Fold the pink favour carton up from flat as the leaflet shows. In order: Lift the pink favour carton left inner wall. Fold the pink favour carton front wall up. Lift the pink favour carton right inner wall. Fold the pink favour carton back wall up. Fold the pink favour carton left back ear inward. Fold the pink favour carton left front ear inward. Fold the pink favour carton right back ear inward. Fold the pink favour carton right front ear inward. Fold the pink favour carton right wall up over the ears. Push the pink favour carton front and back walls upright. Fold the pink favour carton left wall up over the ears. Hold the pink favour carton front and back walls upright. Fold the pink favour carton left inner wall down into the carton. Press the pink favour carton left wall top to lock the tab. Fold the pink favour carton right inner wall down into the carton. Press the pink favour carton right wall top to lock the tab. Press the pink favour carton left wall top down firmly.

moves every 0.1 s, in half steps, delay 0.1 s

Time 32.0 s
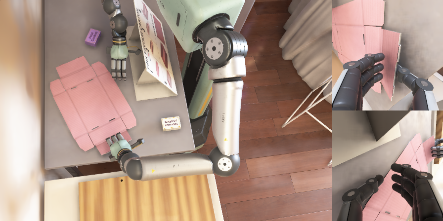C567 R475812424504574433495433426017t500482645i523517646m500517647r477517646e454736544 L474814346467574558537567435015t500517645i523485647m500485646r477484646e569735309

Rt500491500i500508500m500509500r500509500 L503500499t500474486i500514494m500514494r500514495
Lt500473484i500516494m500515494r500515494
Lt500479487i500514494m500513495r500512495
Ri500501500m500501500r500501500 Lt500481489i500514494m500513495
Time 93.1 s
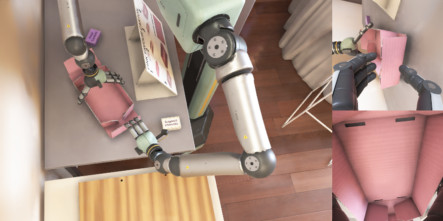C567 R454813403516598488582493557126t500397625i523602629m500602630r477600630e426714477 L493802358448544573525590464045t500532645i523470647m500470647r477470647e587714304

Rt500501501 L500498504
hold
Rt500502500m500499500
Ri500498501 L501500503t500503500i500497500m500497500r500497500
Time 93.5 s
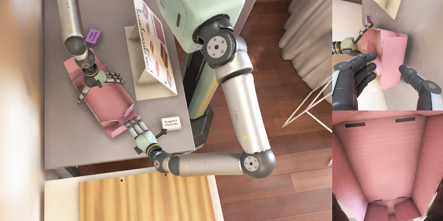C567 R454813403516598488582493557126t500398625i523605627m500601630r477600630e426714477 L493802358448544573525590464045t500532645i523470647m500470647r477470647e587714304

Rt500501500m500499500 L501500507502500501500t500504500i500495500m500496500r500496500
Ri500498501 L499502511504500502500t500503500i500497500m500498500r500497500
L496506512503500504500t500505500i500495500m500495500r500495500
Rt500498499 L494510511503500504500t500502500i500498500m500498500r500498500
